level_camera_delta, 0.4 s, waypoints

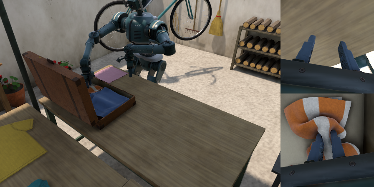R -435 976 1549, 1 100 -1, 64 0 77, 17. L -99 870 1553, 1 100 0, -13 0 99, 49. Base. Camera 1013, -1 56 83, 100 2 0

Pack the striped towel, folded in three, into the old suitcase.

R497506504501500502523 L499500500500500500500 B500500500
